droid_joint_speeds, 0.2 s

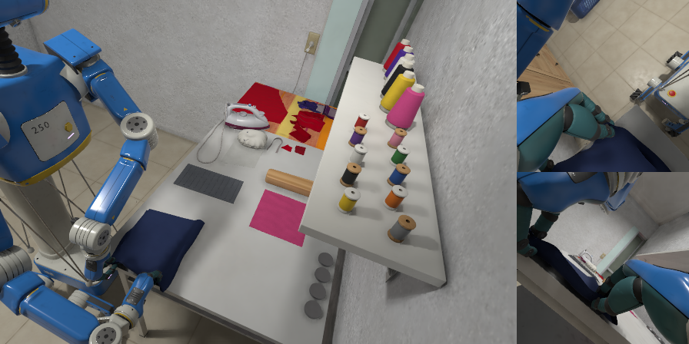R joints 25 26 -1 58 105 -92 -96, 552 -191 22, 3 67 -74, 4 74 67, 0, tips 15 38 125, 22 51 126, 4 49 126. L joints 84 -7 -92 64 85 -71 -4, 400 -192 19, 2 60 -80, 2 80 60, 0, tips 16 -37 126, 24 -48 125, 3 -51 127. Torso joints 621. Base. Camera 843 -543 917, -10 73 -68, 94 29 16

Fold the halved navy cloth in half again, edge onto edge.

[0.00, 0.00, 0.00, 0.00, 0.00, 0.00, 0.00, 1.00, 0.003, 0.030, -0.013, -0.002, -0.015, -0.007, 0.000, -0.008, -0.003, 0.00, 0.00, 0.00, 0.00, 0.00, 0.00, 0.00, 1.00, 0.000, 0.000, 0.000, 0.000, 0.000, 0.000, 0.000, 0.000, 0.000, 0.000, 0.000, 0.000, 0.00]
